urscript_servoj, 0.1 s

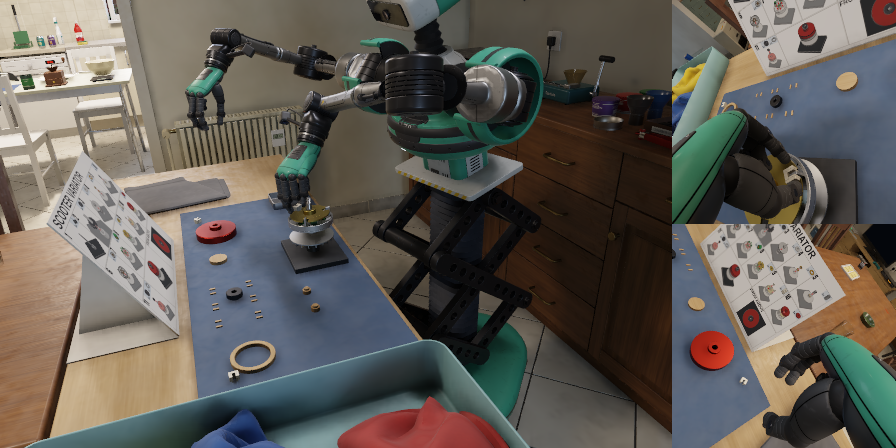R joints 140 89 -108 111 96 -72 3, 489 -372 263, -1 0 -100, 94 34 -1, 38, tips 15 20 124, 24 73 125, 6 74 125, -10 40 66, -21 39 60. L joints 118 14 -104 114 68 -92 118, 442 -30 130, -3 2 -100, -95 -31 2, 11, tips 15 -28 124, 15 -65 126, 6 -43 74, -10 -41 65, -21 -40 59. Torso joints 177. Base. Camera 913 922 572, -47 -78 -43, -84 54 -6
servoj([2.4425, 1.5588, -1.8807, 1.9308, 1.6783, -1.2592, 0.0441]) # right
rq_move(154) # right
set_thumb([0.015, 0.020, 0.124]) # right
set_index([0.024, 0.073, 0.125]) # right
set_middle([0.006, 0.074, 0.125]) # right
set_ring([-0.010, 0.040, 0.066]) # right
set_little([-0.021, 0.039, 0.060]) # right
servoj([2.0568, 0.2518, -1.8237, 1.9979, 1.1934, -1.6129, 2.0577]) # left
rq_move(225) # left
set_thumb([0.015, -0.028, 0.124]) # left
set_index([0.015, -0.065, 0.126]) # left
set_middle([0.006, -0.043, 0.074]) # left
set_ring([-0.010, -0.041, 0.065]) # left
set_little([-0.021, -0.040, 0.059]) # left
set_torso([0.177])
set_base([0.000, 0.000, 0.0000])

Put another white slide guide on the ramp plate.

set_middle([0.006, 0.073, 0.125]) # right
servoj([2.0556, 0.2473, -1.8219, 2.0019, 1.1941, -1.6172, 2.0645]) # left
set_middle([0.006, -0.044, 0.074]) # left
set_little([-0.021, -0.039, 0.059]) # left
